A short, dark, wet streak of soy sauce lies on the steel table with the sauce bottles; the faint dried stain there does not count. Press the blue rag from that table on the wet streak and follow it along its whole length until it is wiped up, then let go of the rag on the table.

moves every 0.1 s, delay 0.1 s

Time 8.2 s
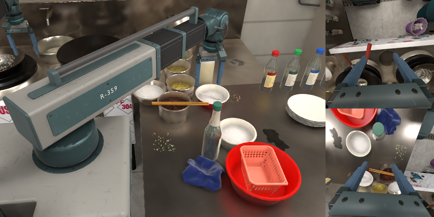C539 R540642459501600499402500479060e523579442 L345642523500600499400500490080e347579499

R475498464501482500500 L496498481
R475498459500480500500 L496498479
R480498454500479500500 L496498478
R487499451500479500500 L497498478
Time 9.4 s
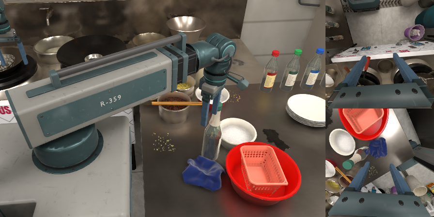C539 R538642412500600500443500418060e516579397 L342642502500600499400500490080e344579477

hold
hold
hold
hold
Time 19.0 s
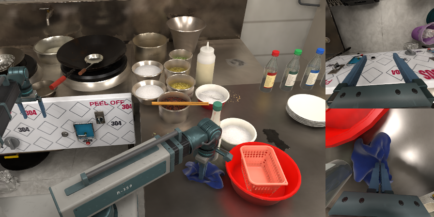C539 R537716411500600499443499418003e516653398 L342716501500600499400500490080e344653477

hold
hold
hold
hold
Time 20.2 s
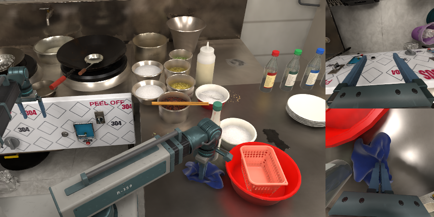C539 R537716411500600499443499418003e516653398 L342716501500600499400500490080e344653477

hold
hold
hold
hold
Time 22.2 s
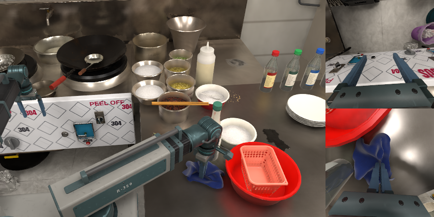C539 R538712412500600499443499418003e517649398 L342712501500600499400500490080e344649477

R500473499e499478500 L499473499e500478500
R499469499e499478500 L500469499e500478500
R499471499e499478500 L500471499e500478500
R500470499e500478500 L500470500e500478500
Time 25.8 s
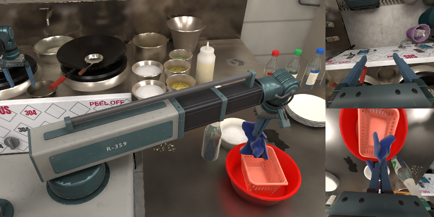C539 R586669426493598517400493500003e567607405 L342670501500600499400500490080e344607477

R528496536503524506500
R526495537503523506500
R524495539503523507500
R523495540503523508500
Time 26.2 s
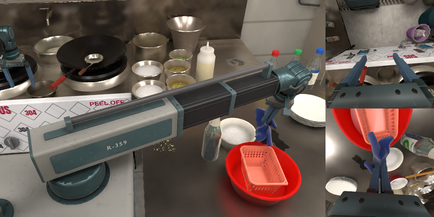C539 R599667445491596525410481538003e580607417 L342670501500600499400500490080e344607477

R523494540503523508500
R523494540503523508500
R523494539503522508500
R523494539503522509500
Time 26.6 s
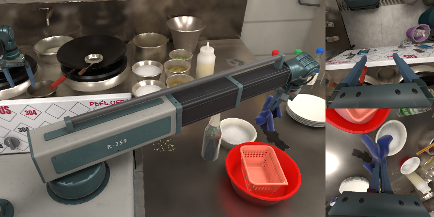C539 R608666461489594531427471562003e592607429 L342670501500600499400500490080e344607477

R522493539502522510500
R522493540502522510500
R522493539502522510500
R519493532502519508500
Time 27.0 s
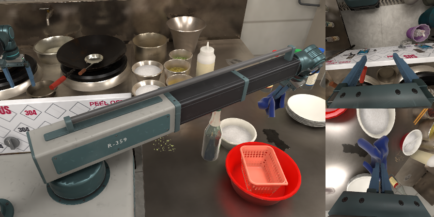C539 R619664480486591539460459582003e604607442 L342670501500600499400500490080e344607477

R514494524502514507500
R506495513501507504500
R501497504
hold
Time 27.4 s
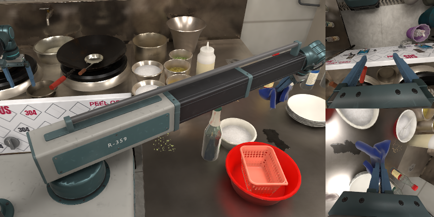C539 R622664486485590541470456585003e609607447 L342670501500600499400500490080e344607477

hold
hold
hold
hold
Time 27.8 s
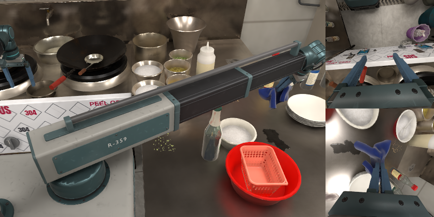C539 R622664486485590541470456585003e609607447 L342670501500600499400500490080e344607477

R499497499
R499497499500501500500
R499498499 L499499499
R499501498e500504500 L499502499e500504500
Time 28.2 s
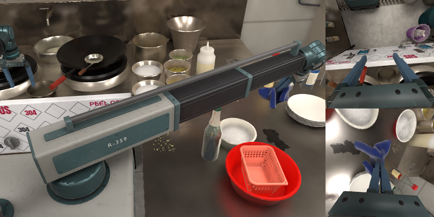C539 R622664486486590541471457585003e609607447 L342670501500600499400500490080e344607477

R499507499e500509499 L499508499e500509500
R499513499e500516499 L499514499e500516500
R499518499e500519501 L499519499e500519500
R499522499e499522501 L499524499e500522500
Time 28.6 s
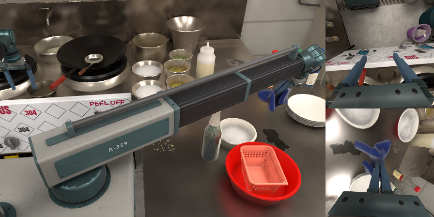C539 R622670486486590541471457585003e609613447 L342675501500600499400500490080e344613477

R499526499e499522503 L499528499e500522500
R499526499e499522503 L499528499e500522500
R499525499e499522501 L499528498e500522500
R499524498e500522500 L499527498e500522500
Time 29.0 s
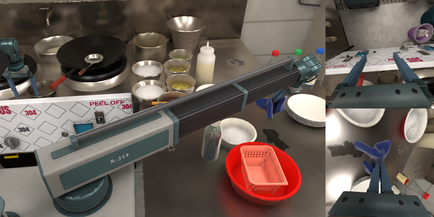C539 R622681486486591539470458586003e608623448 L342687501500600499400500490080e344623477

R499524498e500522499 L499527499e500522500
R499525499e500522500 L499528499e500522500
R499525499e500522501 L499528499e500522500
R499524499e500522500 L499527499e500522500
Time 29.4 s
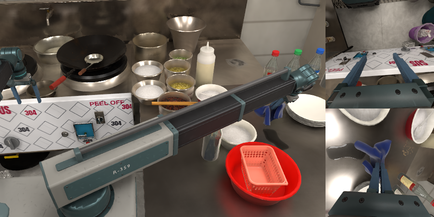C539 R622690486486591539470458586003e608633448 L342696501500600499400500490080e344633477

R499523499e500522499 L499527499e500522500
R499524499e500522500 L499527499e500522500
R499524499e500522500 L499527499e500522500
R499524499e500522500 L499527499e500522500
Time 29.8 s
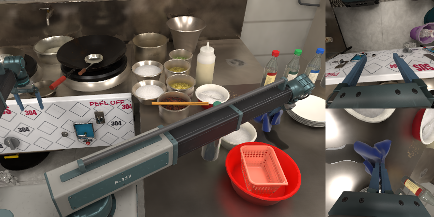C539 R622701486486591540470458586003e608643448 L342707501500600499400500490080e344643477

R499525499e500522500 L499528499e500522500
R499524499e500522500 L499527499e500522500
R499523499e500522499 L499526499e500522500
R500519499e501522497 L499523499e500522500
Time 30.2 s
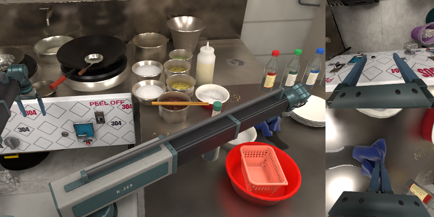C539 R622710486486591540470458586003e608653448 L342716501500600499400500490080e344653477

R500514499e501518496 L499517499e500518500
R499507499e500510498 L500509499e500510500
hold
hold
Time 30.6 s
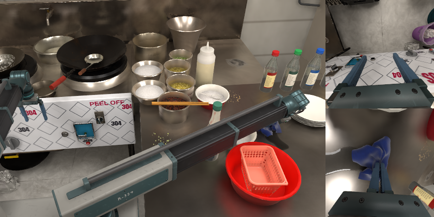C539 R622715486486590541471456585003e609658447 L342721501500600499400500490080e344658477

R499498499
hold
L499499499
hold
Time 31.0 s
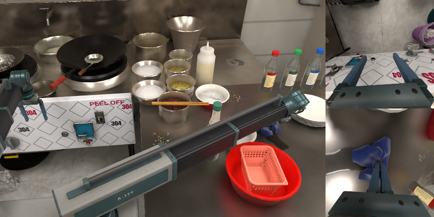C539 R622715486486590541471456585003e609658447 L342721501500600499400500490080e344658477

R500498498
R500498494
R501498490
R502498485
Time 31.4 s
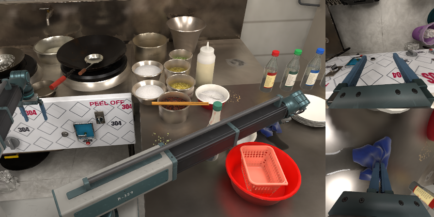C539 R623714484486590541471456585003e609658446 L342721501500600499400500490080e344658477

R504498482
R504498481
R504498481
R503498481
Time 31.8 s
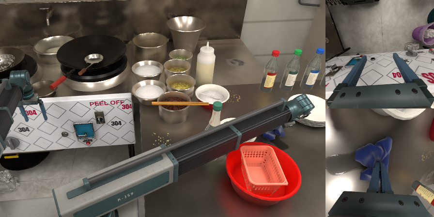C539 R624714477486590542471456585003e610658439 L342721501500600499400500490080e344658477

R503498481
R504498481
R504498481
R504498481
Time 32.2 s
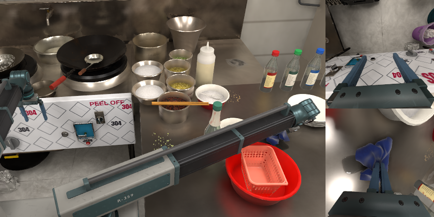C539 R626714469486590541471456585003e612658433 L342721501500600499400500490080e344658477

R505498481
R505498482
R505498483
R505498482
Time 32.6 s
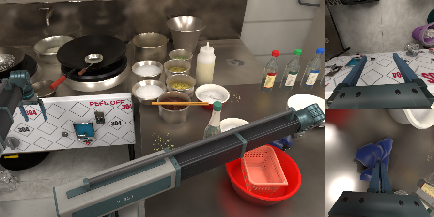C539 R629714462486590541471456585003e614658426 L342721501500600499400500490080e344658477

R506498482
R506498483
R506498483
R506498483
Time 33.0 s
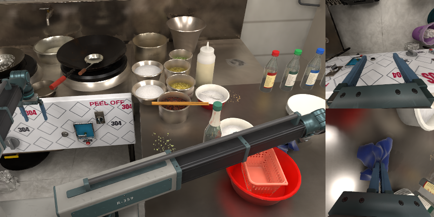C539 R632714454486590541471456585003e616658420 L342721501500600499400500490080e344658477

R507498483
R506498483
R506498483
R506498483
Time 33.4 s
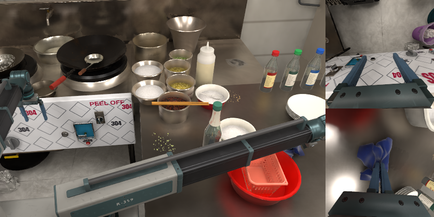C539 R634714448486590541471456585003e619658414 L342721501500600499400500490080e344658477

R506498483
R506498482
R506498482
R506498483
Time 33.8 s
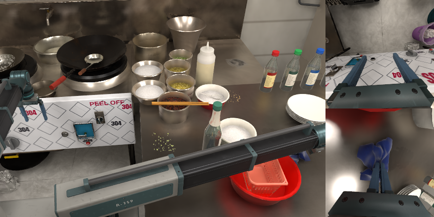C539 R638714440486590541471456585003e622658407 L342721501500600499400500490080e344658477

R506498484
R506498483
R505498482
R505498483
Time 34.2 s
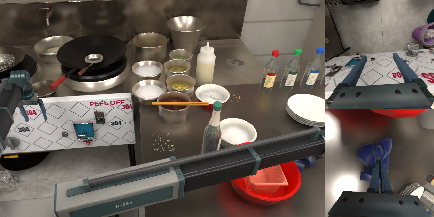C539 R640714434486590541471456585003e624658401 L342721501500600499400500490080e344658477

R505498485
R504498487
R503498491
R501498496
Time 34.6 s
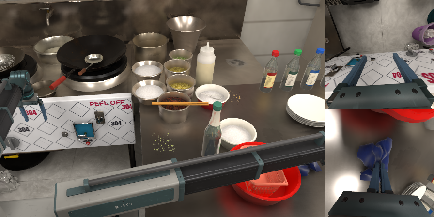C539 R642714428485590541471456585003e626658397 L342721501500600499400500490080e344658477

hold
hold
R499497499 L499497499
R499491499e499493500 L499492499e500493500
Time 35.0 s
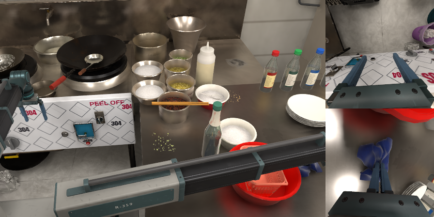C539 R642714428486590541471456585003e626658397 L342720501500600499400500490080e344658477

R499485500e499487500 L499486500e500487500
R499482500e500484500 L499483500e500484500
R499486500e500488500 L499487499e500488500
hold
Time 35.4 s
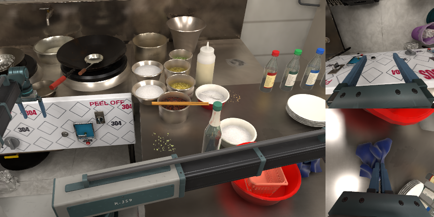C539 R642709428486590541471457585003e626652397 L342715501500600499400500490080e344652477

R499497499
hold
hold
hold
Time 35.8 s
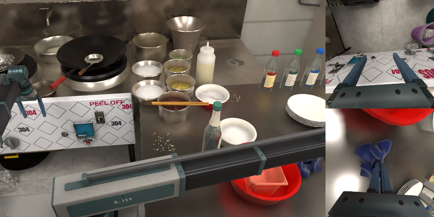C539 R642709428485590541471456585003e626652397 L342715501500600499400500490080e344652477

hold
hold
R500502500496500498500
R500506500491500496500
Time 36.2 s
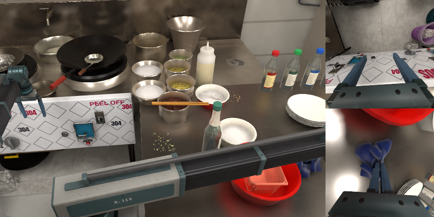C539 R642709428486591539470459586003e626652398 L342715501500600499400500490080e344652477

R499507500489500496500
R499506499489500496527
hold
R499499499498500499500
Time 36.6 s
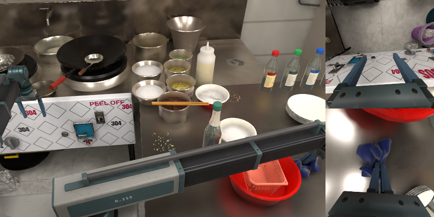C539 R642713428491596526468472591006e623652405 L342715501500600499400500490080e344652477

R500498498
hold
hold
hold
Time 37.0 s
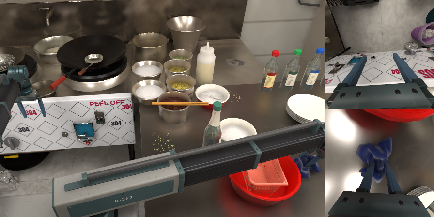C539 R642713428491596526468473591030e623652405 L342715501500600499400500490080e344652477

hold
hold
hold
R499494499e500496500 L500495500e501496500
